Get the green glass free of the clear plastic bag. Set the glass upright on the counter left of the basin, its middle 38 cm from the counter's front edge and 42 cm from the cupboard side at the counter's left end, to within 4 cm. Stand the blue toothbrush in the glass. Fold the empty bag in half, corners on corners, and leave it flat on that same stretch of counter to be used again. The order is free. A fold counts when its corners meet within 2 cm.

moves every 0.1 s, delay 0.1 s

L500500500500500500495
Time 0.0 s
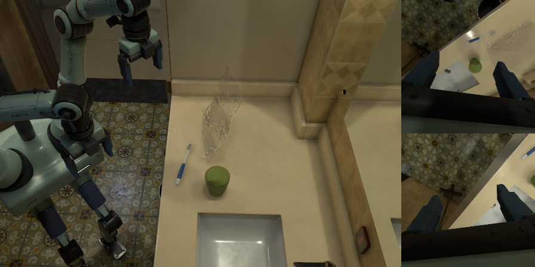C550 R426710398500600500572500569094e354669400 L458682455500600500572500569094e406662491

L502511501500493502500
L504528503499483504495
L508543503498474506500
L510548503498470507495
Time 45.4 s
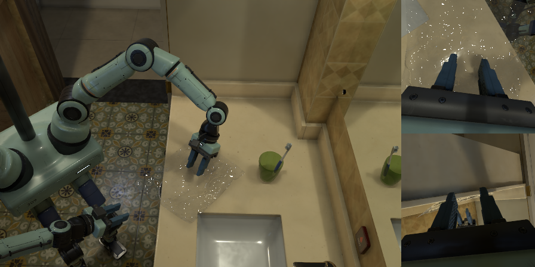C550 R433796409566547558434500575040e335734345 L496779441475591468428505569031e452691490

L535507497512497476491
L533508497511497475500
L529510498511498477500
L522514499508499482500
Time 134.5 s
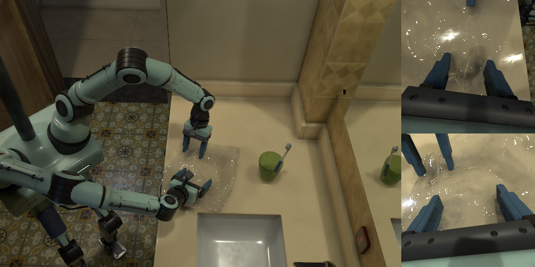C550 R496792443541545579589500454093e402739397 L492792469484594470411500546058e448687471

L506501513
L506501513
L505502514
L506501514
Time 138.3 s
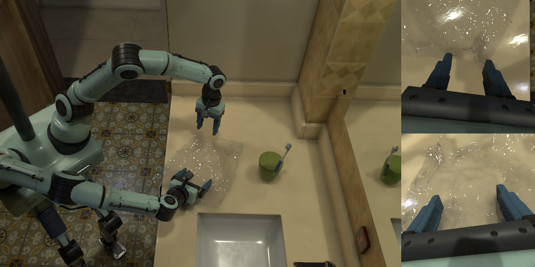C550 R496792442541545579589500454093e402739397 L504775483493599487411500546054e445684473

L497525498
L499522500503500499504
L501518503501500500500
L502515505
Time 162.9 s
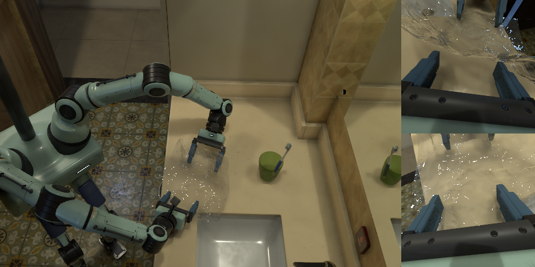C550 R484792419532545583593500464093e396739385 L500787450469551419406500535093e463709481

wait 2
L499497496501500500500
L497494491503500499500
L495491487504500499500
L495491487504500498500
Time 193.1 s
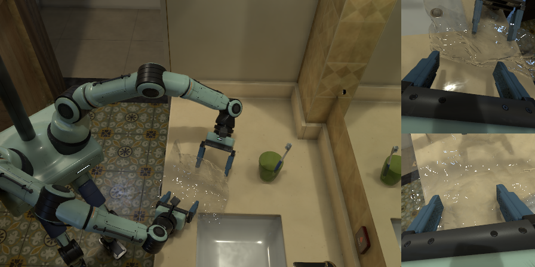C550 R484792419532545583593500464093e396739385 L508778439472563427407500536093e460704474

L498501488504509498500
L497501488504507498500
L497502489505504497500
L497502489505502497500
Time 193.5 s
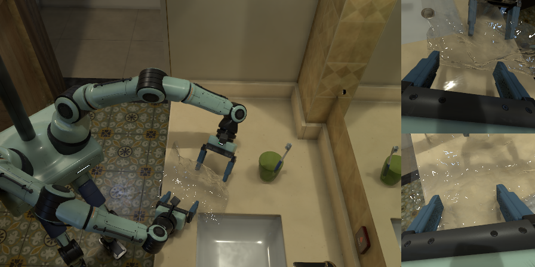C550 R484792419532545583593500464093e396739385 L507779434465566434411500546093e461706471

L497502490505502497500
L497503490506501497500
L496504489506501497500
L496504489506499497500
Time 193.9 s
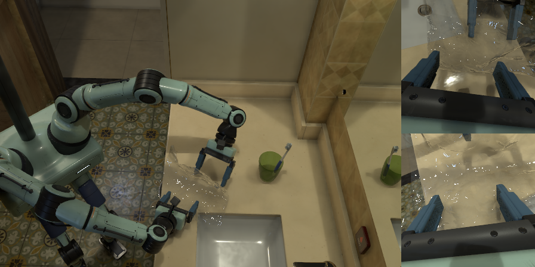C550 R484792419532545583593500464093e396739385 L506780430466572440413500549093e458704466

L496505490506499496500
L497505491507498496500
L497504491507498496500
L497504492507497497500
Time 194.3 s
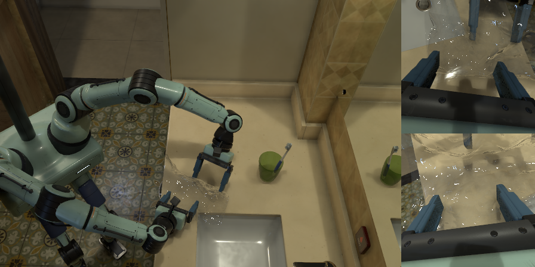C550 R484792419532545583593500464093e396739385 L504781427470578445412500548093e455700463

L497505492506497497500
L497506493506496497500
L497506493506496497500
L497506494506495497500
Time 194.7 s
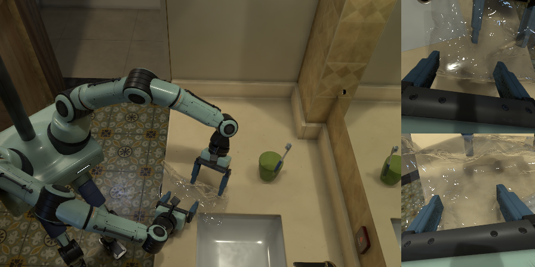C550 R484792419532545583593500464093e396739385 L503783424475583450410500544093e452697460

L498506495506494497500
L498506495505494497500
L498506495505495498500
hold
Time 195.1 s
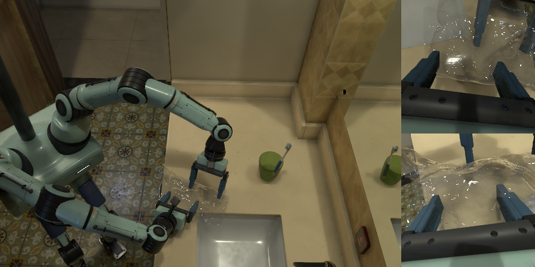C550 R484792419532545583593500464093e396739385 L503785422481587454408500538093e450695458

L500503498502498499500
L500501499
hold
hold
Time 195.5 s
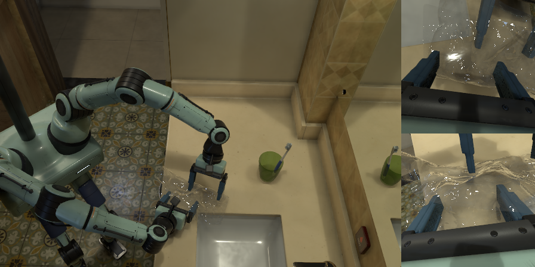C550 R484792419532545583593500464093e396739385 L502786421484589457406500535093e449695457

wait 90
L501494506496500502500e502500504
L503487512491500504500
L505482519488500505500
L505482522487500505500
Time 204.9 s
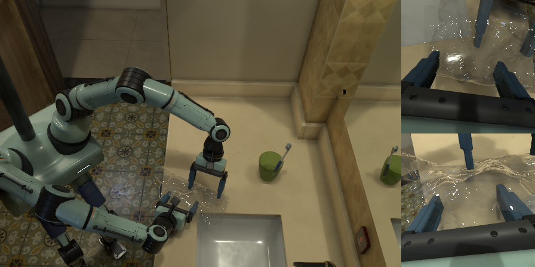C550 R484792419532545583593500464093e396739385 L503783424481585451406500535093e450694461

L505485526487500505500
L505489530488500504500
L505493532491500504500
L506496532493500503500
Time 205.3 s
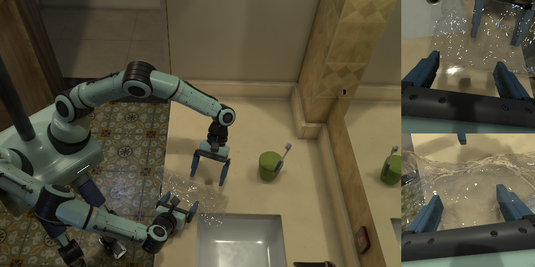C550 R484792419532545583593500464093e396739385 L504778433477576439406500535093e454696469

R499502502500502500500 L507498534495501502500
R499502505500503500500 L509500536497503501500
R498502508500504500500 L510501536498504501500
R498502509 L510502534499504501500
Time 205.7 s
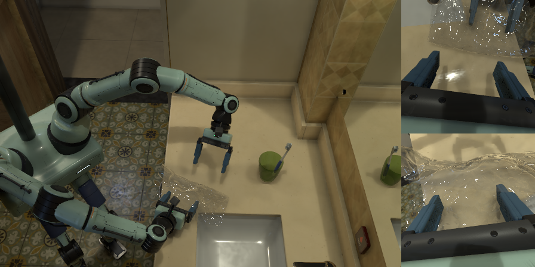C550 R484792420534545583593500463093e396737384 L506777444475572435407500536093e457698473

R497502508499504500500 L509503530500503500500
R497502508499504500500 L508504527500503500500
R497503508499504500500 L507504523500503500500
R497503509500503501500 L506503518500504500500
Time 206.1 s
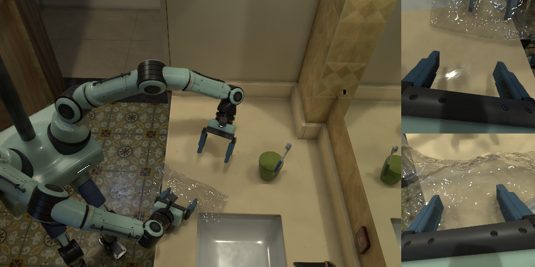C550 R483792422537545581591500458093e394733381 L510778455471571436409500541093e461704478

R497503509500503501500 L505502512500504500500
R497503509500504500500 L503501507500504500500
R497504509499504500500 L503500505500503500500
R497504510499504501500 L503499504500503500500
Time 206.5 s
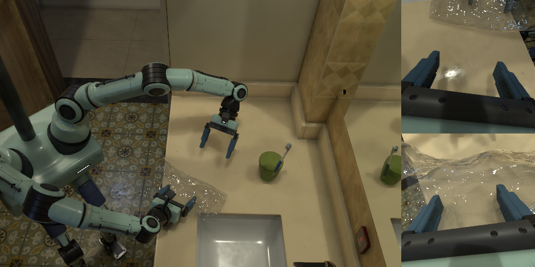C550 R482792426541545579589500454093e392729379 L512779461468571437411500545093e463709481

R497504510499503501500 L503500504500504500500
R497504510500504500500 L503500504500504500500
R497504510500504500500 L503500504500504500500
R497503510 L503500505500503500500
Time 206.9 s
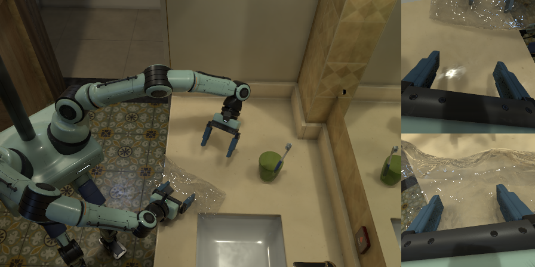C550 R481792429545545577587500450093e391727378 L513779462465571439413500550093e464712482

R497503510499503501500 L502500505500503500500
R497502510499503501500 L503500505500503500500
R497502510499504501500 L502500504500504500500
R497503510500504500500 L502501504500504500500
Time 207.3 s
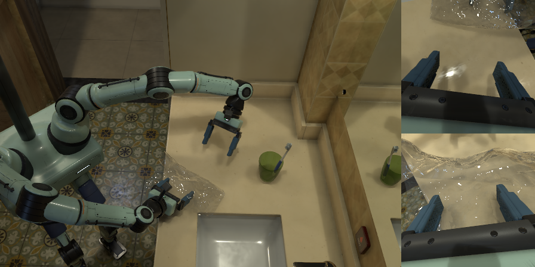C550 R481792431547545576585500447093e390725378 L513778464463571440415500552093e465715483

R497502510500504500500 L502501505500504500500
R497502510500504500500 L502500505500503500500
R497503510 L501500504500503500500
R498503508499503501500 L501500503500503500500
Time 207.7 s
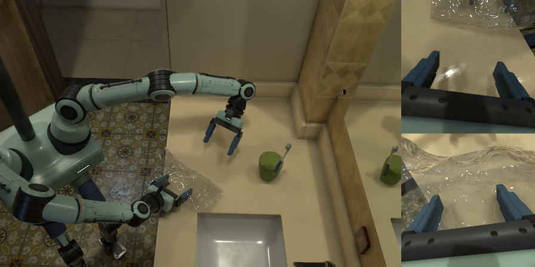C550 R480792435551545573582500443093e389724376 L514779465460571442417500556093e466718484

R498503505 L501500502
hold
R499503502500501500500
hold
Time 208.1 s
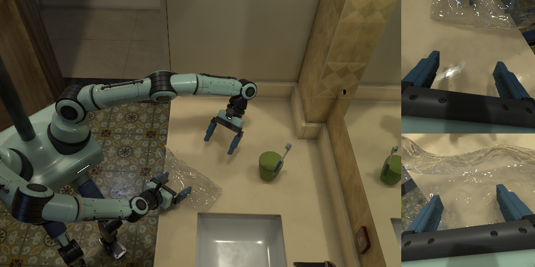C550 R479792437553545572581500441093e388724376 L514779466459571443419500559093e467720485

hold
hold
hold
hold
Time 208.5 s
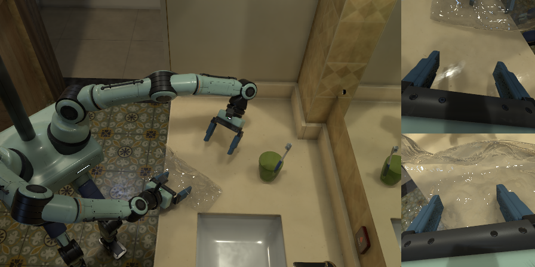C550 R479792437553545572580500440093e388724376 L514779466459571443419500559093e467720485

hold
hold
hold
hold
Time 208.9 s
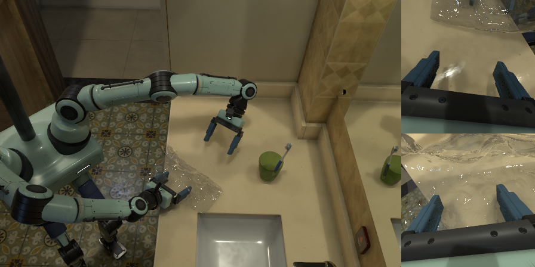C550 R479792437553545572580500440093e388724376 L514779466459571443419500559093e467720485

hold
hold
hold
hold
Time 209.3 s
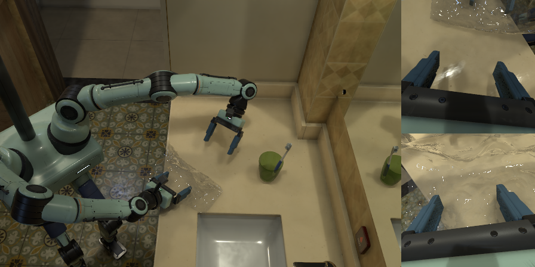C550 R479792437553545572580500440093e388724376 L514779466459571443419500559093e467720485

hold
hold
hold
hold
